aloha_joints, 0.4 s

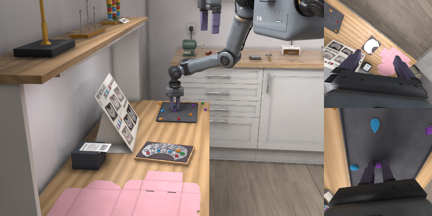R joints -2 21 53 61 -49 -70 -91, 254 -636 24, 0 0 -100, -99 12 0, 25. L joints 135 3 -100 113 -63 37 -155, 315 -56 539, 0 0 -100, 0 100 0, 94. Torso joints 616. Base. Camera 917 1258 709, -28 -90 -32, -95 30 -1
[2.348, 0.059, -1.752, 1.980, -1.102, 0.653, -2.705, 1.00, -0.041, 0.373, 0.933, 1.059, -0.851, -1.228, -1.595, 0.27, 0.616, 0.000, 0.000, 0.000]

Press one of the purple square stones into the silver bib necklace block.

[2.348, 0.059, -1.752, 1.980, -1.102, 0.653, -2.705, 1.00, -0.041, 0.379, 0.920, 1.043, -0.839, -1.213, -1.602, 0.00, 0.616, 0.000, 0.000, 0.000]
